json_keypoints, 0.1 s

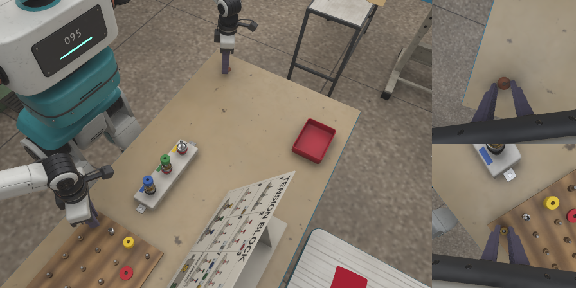R 349 -246 25, 0 0 -100, 80 -60 0, 18. L 289 473 4, 0 0 -100, 56 -83 0, 32. Base. Camera 801 -361 915, -30 48 -83, 82 58 3
{"right": {"points": [349.6, -246.3, 145.1, 334.1, -234.5, 25.1, 364.6, -257.2, 25.0]}, "left": {"points": [288.8, 473.5, 124.2, 303.6, 451.5, 4.3, 274.7, 494.8, 4.0]}, "base": [0.0, 0.0, 0.000]}

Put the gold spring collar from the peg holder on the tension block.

{"right": {"points": [349.5, -246.1, 144.5, 335.6, -235.4, 24.6, 363.2, -256.0, 24.5]}, "left": {"points": [281.2, 484.5, 123.2, 298.8, 464.7, 3.3, 264.5, 503.7, 3.1]}}
